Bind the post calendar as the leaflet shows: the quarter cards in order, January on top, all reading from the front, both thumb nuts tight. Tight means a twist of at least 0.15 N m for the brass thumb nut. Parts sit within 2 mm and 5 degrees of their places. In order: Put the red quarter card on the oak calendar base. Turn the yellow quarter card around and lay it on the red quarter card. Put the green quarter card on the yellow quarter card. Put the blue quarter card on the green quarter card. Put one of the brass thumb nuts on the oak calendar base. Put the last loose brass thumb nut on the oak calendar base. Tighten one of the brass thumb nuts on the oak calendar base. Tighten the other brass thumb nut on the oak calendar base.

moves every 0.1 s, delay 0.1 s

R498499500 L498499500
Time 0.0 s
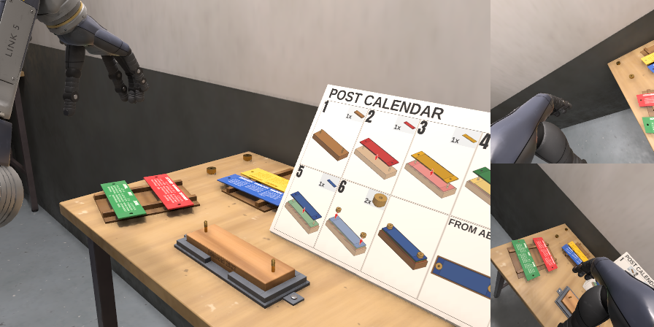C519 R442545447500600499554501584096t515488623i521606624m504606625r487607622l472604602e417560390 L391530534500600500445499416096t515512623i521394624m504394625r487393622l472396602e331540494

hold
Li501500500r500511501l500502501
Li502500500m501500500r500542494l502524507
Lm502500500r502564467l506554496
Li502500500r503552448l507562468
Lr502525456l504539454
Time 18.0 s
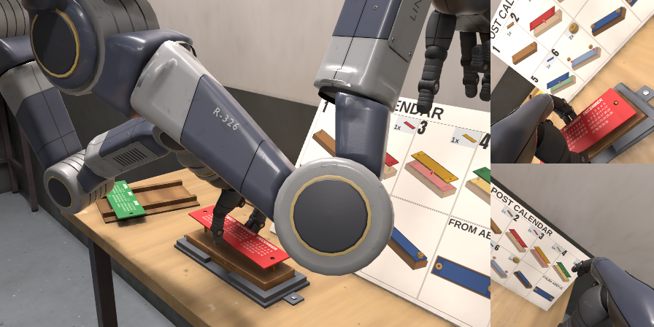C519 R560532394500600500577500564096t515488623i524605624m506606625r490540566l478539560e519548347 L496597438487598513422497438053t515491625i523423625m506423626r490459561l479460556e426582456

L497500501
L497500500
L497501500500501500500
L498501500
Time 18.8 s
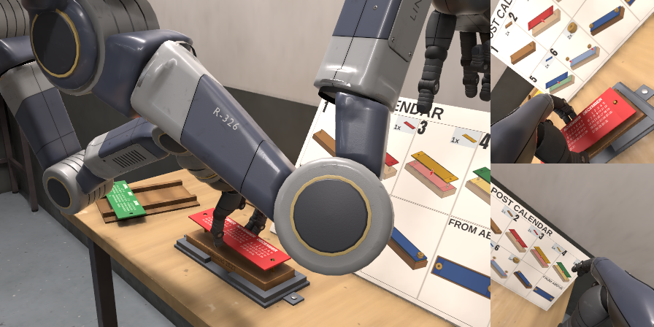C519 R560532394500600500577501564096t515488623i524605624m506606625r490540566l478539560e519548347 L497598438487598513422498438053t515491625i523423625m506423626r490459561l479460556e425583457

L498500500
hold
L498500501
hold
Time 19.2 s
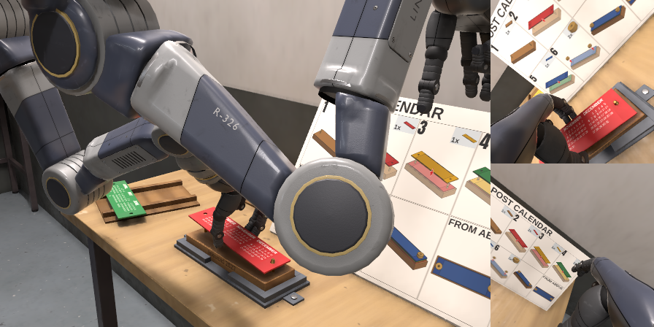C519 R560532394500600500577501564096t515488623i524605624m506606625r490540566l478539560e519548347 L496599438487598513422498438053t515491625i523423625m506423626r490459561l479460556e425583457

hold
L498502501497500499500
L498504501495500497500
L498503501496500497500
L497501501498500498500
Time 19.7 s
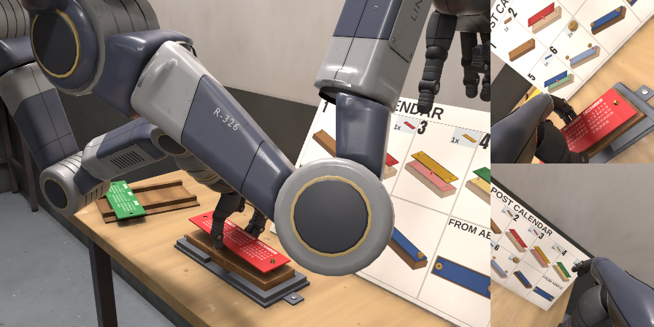C519 R560532394500600500577501564096t515488623i524605624m506606625r490540566l478539560e519548347 L496600438490599508422497438053t515491625i523423625m506423626r490459561l479460556e423584458

L499500500
L500500501499501499500t498496500i501502500
L500500501
hold
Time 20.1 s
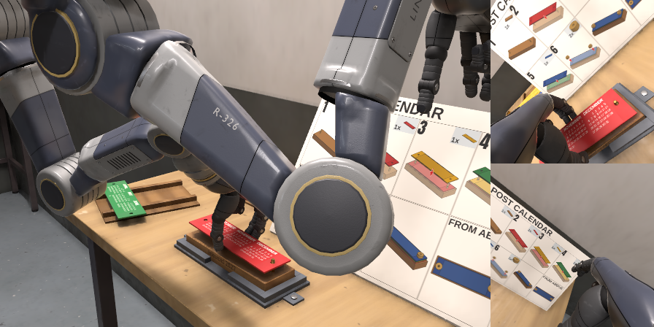C519 R560532394500600500577500564096t515488623i524605624m506606625r490540566l478539560e519548347 L497600438491599506421497439053t515491625i524423625m506423626r490459561l479460556e422584458

hold
L498500499500499499500
L497500499499498499500
hold
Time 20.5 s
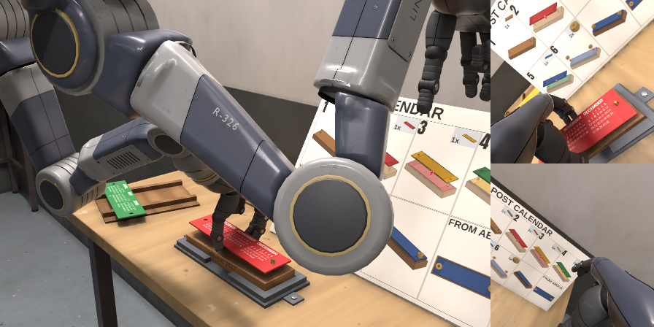C519 R560532394500600500577501564096t515488623i524605624m506606625r490540566l478539560e519548347 L496600438492600506422497438053t514491625i524423625m506423626r490459561l479460556e421584458

L497500500
hold
L498500500499500499500t500495500m500503499
L499500501498501499500
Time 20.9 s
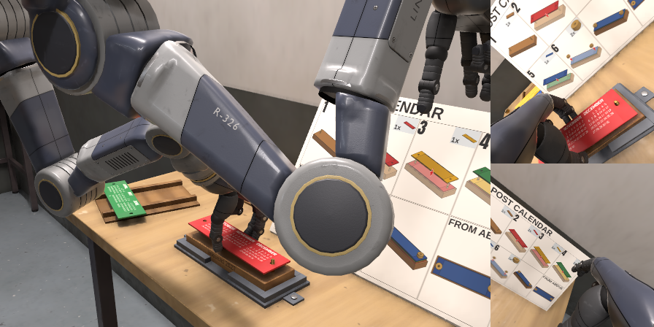C519 R560532394500600500577501564096t515488623i524605624m506606625r490540566l478539560e519548347 L496601438493600505422497437053t515491625i524423625m506423626r490459561l479460556e421585458

L499501501
L499502500499501499500
L499503500500500499500
L499502500
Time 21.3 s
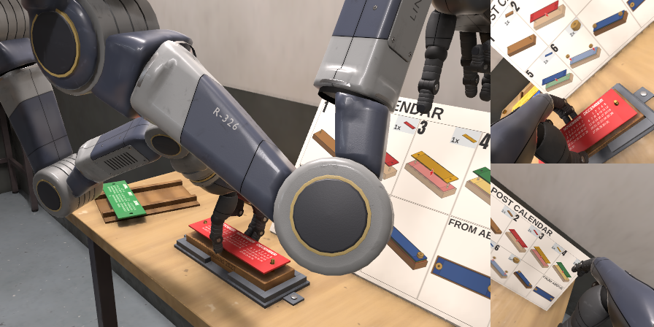C519 R560532394500600500577500564096t515488623i524605624m506606625r490540566l478539560e519548347 L496602438494600503422497438053t515491625i524423625m506423625r490459561l479460556e420585459

hold
hold
Lt500497500i499501500m500502500
L499499500t500499500i500501500m500501500
L499498500t500501500i500499500m500499500
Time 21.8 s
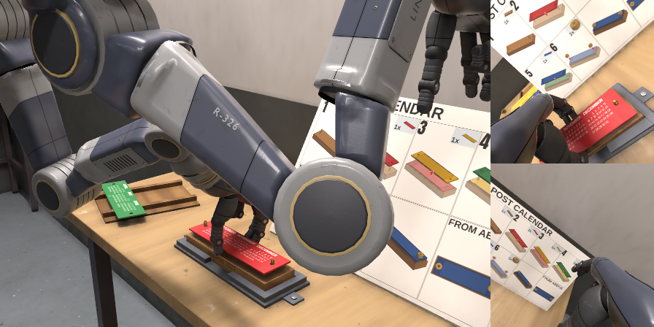C519 R560532394500600500577501564096t515488623i524605624m506606625r490540566l478539560e519548347 L496602438494600504422497438053t515491625i524423625m506423626r490459561l479460556e420585459

L498496500t500502500i500498500m500498500
L498489500t500503500i500496500m500496500
L499481503t500505500i500495500m500495500
L501478514t500505500i500490500m500490500r500500502l500500502
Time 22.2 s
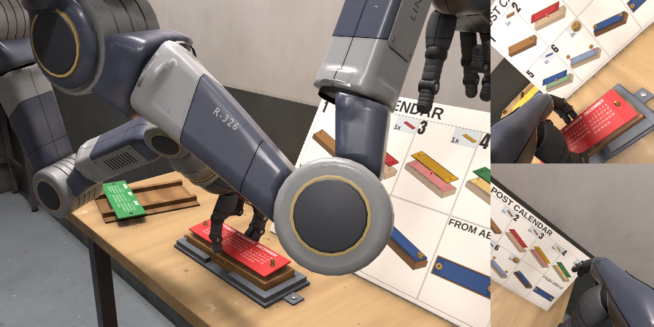C519 R560532394500600500577500564096t515488623i524605624m506606625r490540566l478539560e519548347 L496597438494600504422497438060t515494625i524419625m506419626r490459561l479460556e421584458

L503479528499500499500t500502500
L505487540
L506496548500500499500r500500502l500500501
L507500551500499499500r500500502l500500501
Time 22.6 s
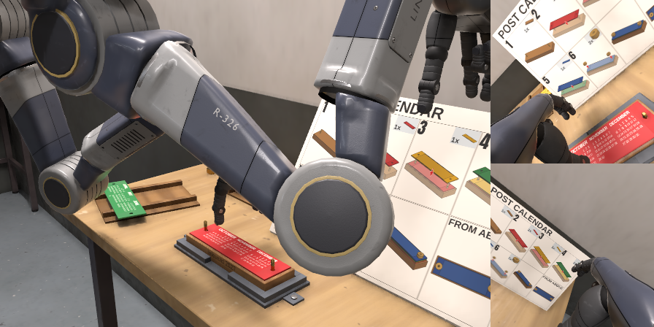C519 R560532394500600500577500564096t515488623i524605624m506606625r490540566l478539560e519548347 L499592454495600503422497438070t515496625i524411625m506411626r490459564l478460558e421585462

L509499550499499498500
L510498550r500500502l500501501
L509498551500500499500
L510499551500500499500
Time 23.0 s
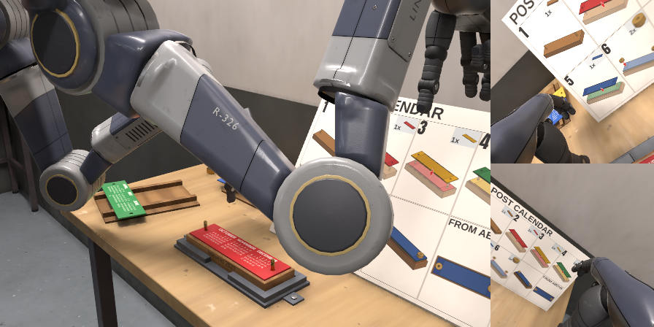C519 R560532394500600500577500564096t515488623i524605624m506606625r490540566l478539560e519548347 L503591477496600501422498438070t515496625i524411625m506411626r490459566l478461559e421585467

L511500549500500498500l501500501
L513500548
L515500548500500498500
L517499549
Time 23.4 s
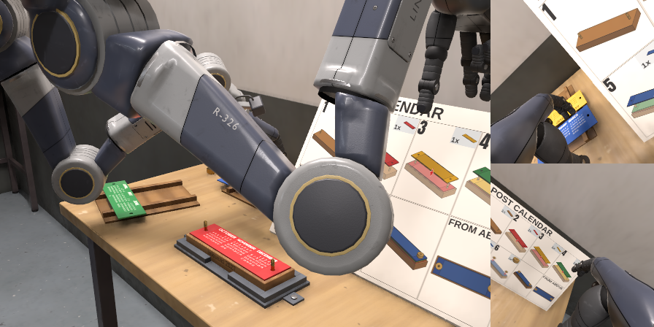C519 R560532394500600500577500564096t515488623i524605624m506606625r490540566l478539560e519548347 L510592498498600501422499438070t515496625i524411625m506411626r490459566l479461560e425583472

L516499549499499499500
L514501546
L512504540500500498500
L507508525
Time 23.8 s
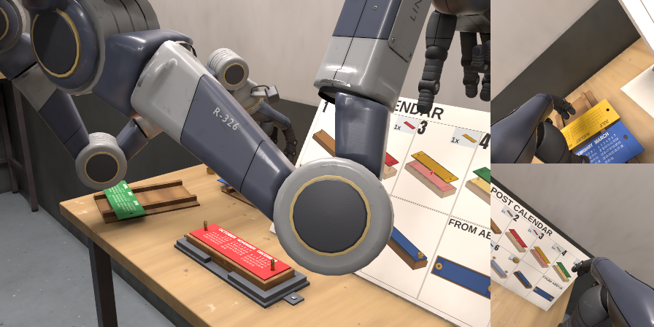C519 R560532394500600500577500564096t515488623i524605624m506606625r490540566l478539560e519548347 L517593518499600499422499437070t515496625i524411625m506411626r490459567l479461560e432578479

L502511510
L499508501
hold
hold
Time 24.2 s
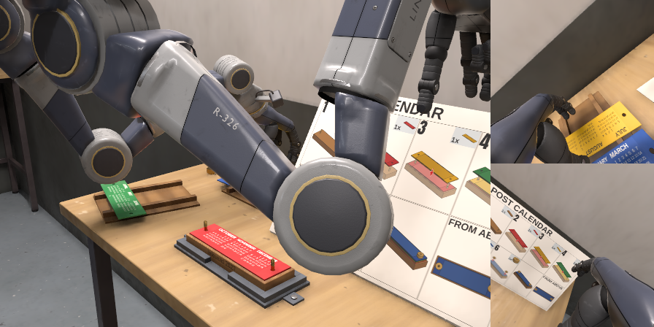C519 R560532394500600500577500564096t515488623i524605624m506606625r490540566l478539560e519548347 L518596521500600500422499437070t515496625i524411625m506411626r490459567l479461560e431578479

hold
L501506501
L502513502
L502516502
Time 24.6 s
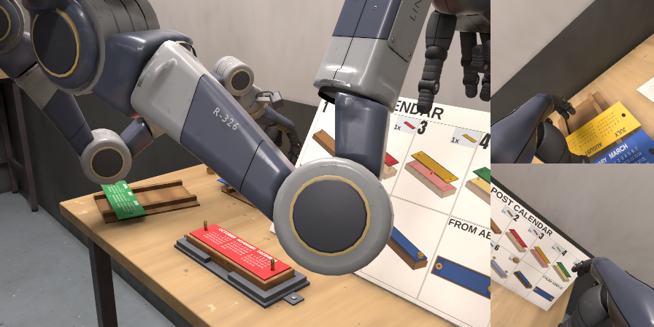C519 R560532394500600500577501564096t515488623i524605624m506606625r490540566l478539560e519548347 L518599521499600500422499437070t515496625i524411625m506411626r490459567l479461560e431579479

L502515502
L500513501
L499510500
L499506500
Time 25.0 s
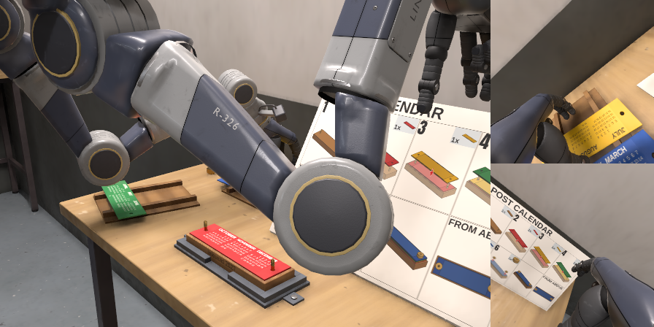C519 R560532394500600500577501564096t515488623i524605624m506606625r490540566l478539560e519548347 L519605522500600500422500437071t515497625i524411625m506411626r490459567l479461560e430579479

L499503501t500499500
L501504502
L502504503t501498500
L502504504t501496500
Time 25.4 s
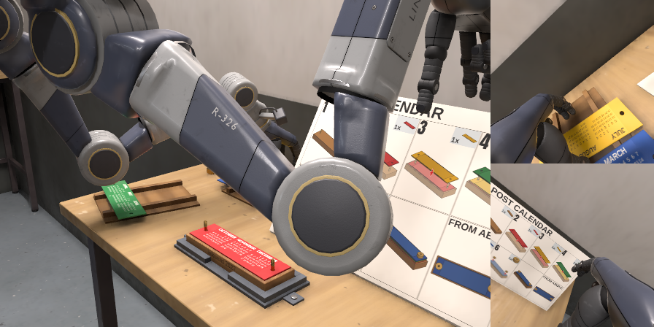C519 R560532394500600500577500564096t515488623i524605624m506606625r490540566l478539560e519548347 L520605522499600499422499437074t514500624i524411625m506411626r490459567l479461560e431579479

L502503504t501494500
Lt501491500
L499503501
L498503499
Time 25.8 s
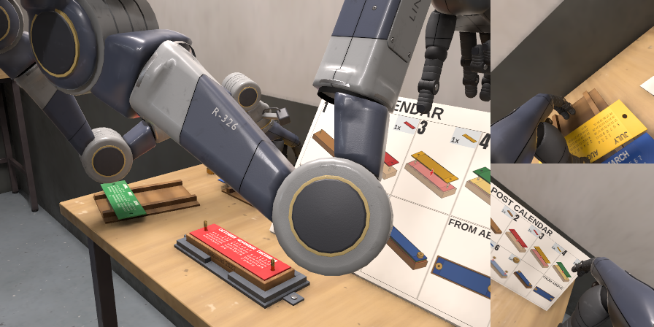C519 R560532394500600500577501564096t515488623i524605624m506606625r490540566l478539560e519548347 L521605523499600499422499437071t515497624i524411625m506411626r490459567l479461560e431578480

L497504498t501495501
L496506498
L497508499
hold
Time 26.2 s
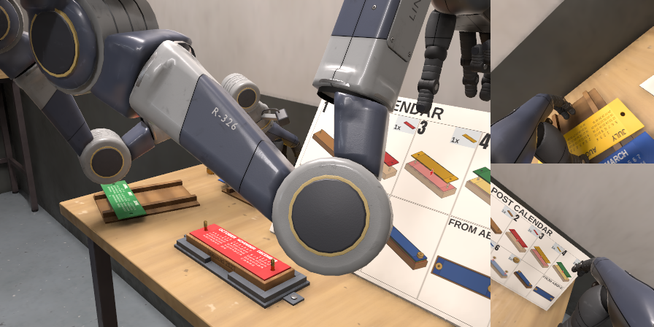C519 R560532394500600500577500564096t515488623i524605624m506606625r490540566l478539560e519548347 L521605523500600500422500437068t515494624i524411625m506411626r490459567l479461560e431578480

hold
L498505500t502498501
L499503501
L501502502t502499501
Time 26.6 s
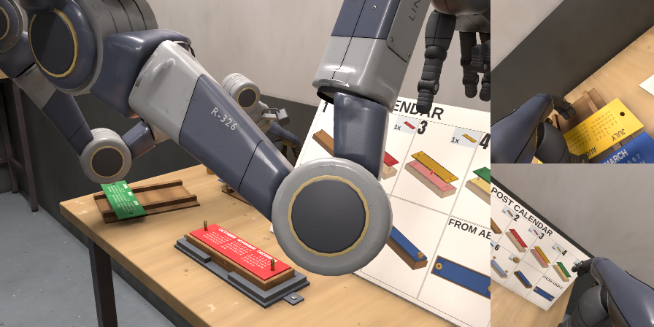C519 R560532394500600500577500564096t515488623i524605624m506606625r490540566l478539560e519548347 L521605523499600499422499437069t515495624i524411625m506411626r490459567l479461560e431578480

L501502502
L502502503
L503502504
L503502505
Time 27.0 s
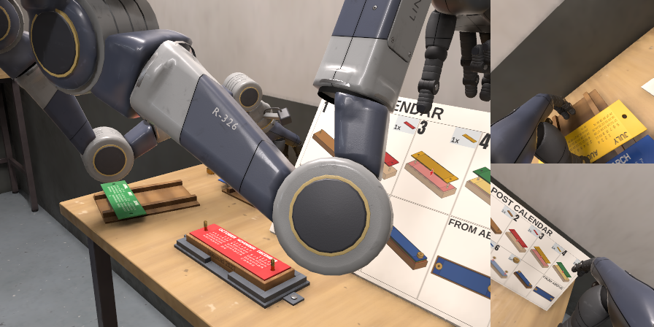C519 R560532394500600500577500564096t515488623i524605624m506606625r490540566l478539560e519548347 L522605524499600499422499437072t515498625i524411625m506411626r490459567l479461560e433577481

L503502504t501494500
L502501503
L501500502t501493500
L499498500
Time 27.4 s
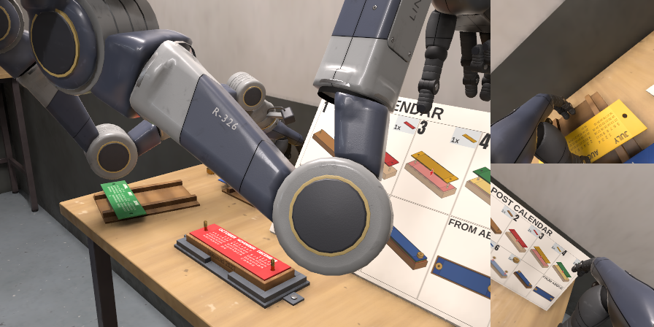C519 R560532394500600500577500564096t515488623i524605624m506606625r490540566l478539560e519548347 L524605525499600499422499437070t516496624i524411625m506411626r490459567l479461560e434576481

L498497499
L498497499t500497500
L498498499t499500500
Lt499503500
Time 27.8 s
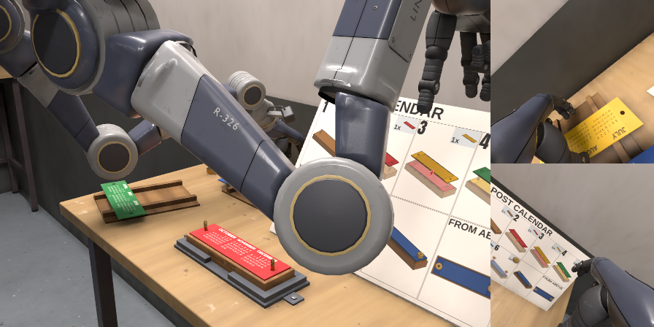C519 R560532394500600499577501564096t515488623i524605624m506606625r490540566l478539560e519548347 L524604525500600500422500437065t516491625i524411625m506411626r490459567l479461560e433577481

Lt499504500
L498499500
L495499497500499500500
L492499495
